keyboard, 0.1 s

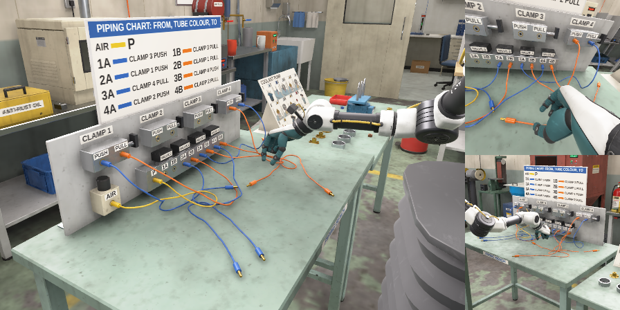R 121 463 1083, -38 88 -28, -59 0 81, 13, tips 15 27 124, 15 67 126, 7 43 74, -10 41 65, -21 40 59. Base. Camera 528, 0 38 92, 100 -1 0

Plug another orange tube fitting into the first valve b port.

> a3 s2 x1 thumb 0 1 0 index 0 -2 0
